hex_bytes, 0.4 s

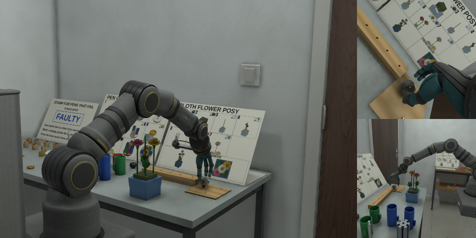R 97 442 1424, 0 100 0, 46 0 89, 51, tips 13 7 105, 18 71 105, 3 71 105. Base. Camera 491, 0 16 99, 100 -2 0

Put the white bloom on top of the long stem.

8038058778008008005DF800800800800800800800800800800800800
